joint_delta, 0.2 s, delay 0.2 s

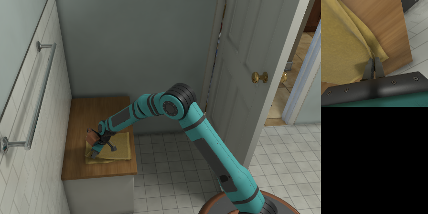R joints 42 42 95 33 29 -47, 766 -566 463, 39 0 -92, 36 92 15, 7. Camera 625 626 1784, -14 -76 -63, -99 14 5

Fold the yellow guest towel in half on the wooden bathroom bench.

R501500500500502500538
